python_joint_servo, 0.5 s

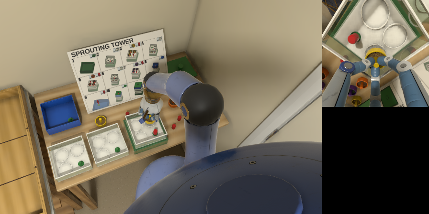R joints -3 13 -3 127 1 40 -13, 405 5 98, 0 0 -100, 98 22 0, 7, tips 0 -10 146, 11 6 146, -10 6 147. Torso joints 543. Base. Camera -35 242 1047, 42 -27 -86, -41 -91 9
arm.servo_j([-0.060, 0.219, -0.049, 2.224, 0.014, 0.697, -0.218])
arm.gripper.move(0.007)
arm.move_thumb(0.000, -0.010, 0.146)
arm.move_index(0.011, 0.006, 0.146)
arm.move_middle(-0.010, 0.006, 0.147)
torso.move(0.543)
base.move(0.000, 0.000, 0.000)

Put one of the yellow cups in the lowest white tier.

arm.servo_j([-0.060, 0.234, -0.047, 2.237, 0.016, 0.668, -0.219])
arm.gripper.move(0.000)
arm.move_thumb(0.000, -0.001, 0.142)
arm.move_index(0.000, 0.000, 0.140)
arm.move_middle(0.002, -0.001, 0.140)
